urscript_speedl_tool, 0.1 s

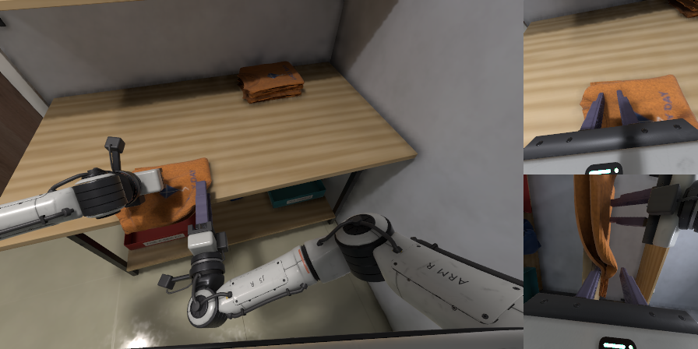R -148 471 316, -20 0 98, 0 -100 0, 44. L -306 488 376, -18 71 69, 97 0 25, 30. Base. Head -3 52. Camera 1294, 0 78 62, 100 0 0

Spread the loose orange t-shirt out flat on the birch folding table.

speedl(in_tool([0.013, -0.005, 0.031, -0.01, -0.08, 0.01]), a=5) # right
rq_move(167) # right
speedl(in_tool([0.000, 0.000, 0.000, 0.00, 0.00, 0.00]), a=5) # left
rq_move(195) # left
set_base([0.000, 0.000, 0.00])
set_head([0.00, 0.00])
